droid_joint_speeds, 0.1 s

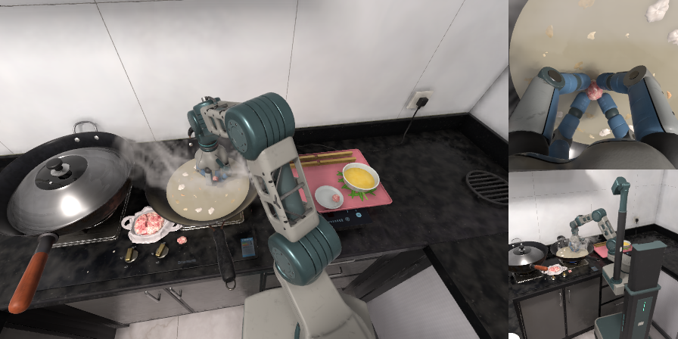R joints -24 -14 29 96 0 55 -44, 538 322 113, 0 0 -100, 14 99 0, 21, tips 0 -18 158, 19 0 157, 0 22 158, -19 0 157. Torso joints 595. Base. Head 2 49. Camera 19 166 756, 66 2 -75, 3 -100 0

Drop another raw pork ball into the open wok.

[0.00, 0.00, 0.01, 0.02, 0.00, -0.03, 0.00, 0.96, 0.000, 0.000, 0.000, 0.000, 0.000, 0.000, 0.000, 0.000, 0.000, 0.000, 0.000, 0.000, 0.000, 0.000, 0.000, 0.00, 0.00, 0.00]
